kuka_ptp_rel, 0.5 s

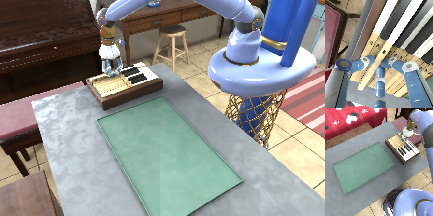R joints 12 56 -26 71 27 56 -133, 592 -264 76, 6 -1 -100, -1 100 -1, 11, tips 0 -18 146, 8 8 143, -6 9 144. Torso joints 542. Base. Camera 878 666 675, -39 -65 -65, -86 52 0

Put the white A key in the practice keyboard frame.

GRIP(26.9)
SET_thumb({thumb_x 0.0, thumb_y -4.1, thumb_z 0.9})
SET_index({index_x 10.3, index_y 2.0, index_z 4.6})
SET_middle({middle_x -11.6, middle_y 3.5, middle_z 3.5})
